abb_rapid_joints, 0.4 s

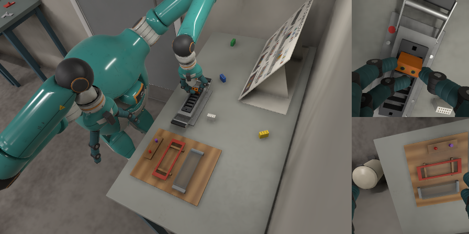R joints 132 83 -60 110 127 -115 -21, 373 -233 260, 0 0 -100, 0 100 0, 126, tips 0 -75 146, 12 74 147, -12 74 147. L joints 146 72 -104 133 -67 78 108, 355 163 71, 2 11 -99, 91 42 7, 16, tips 0 19 145, 12 -23 147, -12 -7 143. Torso joints 406. Base. Camera 784 -373 793, -45 42 -79, 80 58 -15
T_ROB_R: MoveAbsJ [131.9,82.6,-60.1,110.1,127.0,-115.0,-21.3], vmax, fine, tool0;
T_ROB_R: g_MoveTo 126.1;
T_ROB_R: Set_thumb [0.0,-74.9,145.6];
T_ROB_R: Set_index [11.5,73.6,146.7];
T_ROB_R: Set_middle [-11.5,73.6,146.7];
T_ROB_L: MoveAbsJ [145.9,71.6,-104.2,133.2,-67.3,77.6,107.7], vmax, fine, tool0;
T_ROB_L: g_MoveTo 16.5;
T_ROB_L: Set_thumb [0.0,18.6,144.9];
T_ROB_L: Set_index [11.5,-23.1,147.0];
T_ROB_L: Set_middle [-11.5,-6.8,142.8];
Set_torso [405.6];
Set_base [0.0,0.0,0.0];

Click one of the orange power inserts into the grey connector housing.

T_ROB_R: MoveAbsJ [131.9,82.7,-60.1,110.1,127.0,-115.1,-21.4], vmax, fine, tool0;
T_ROB_L: MoveAbsJ [140.7,81.9,-103.1,133.5,-65.3,71.5,98.2], vmax, fine, tool0;
T_ROB_L: g_MoveTo 1.5;
T_ROB_L: Set_thumb [0.0,5.6,139.4];
T_ROB_L: Set_index [11.5,-2.8,139.9];
T_ROB_L: Set_middle [-11.5,-6.7,142.8];
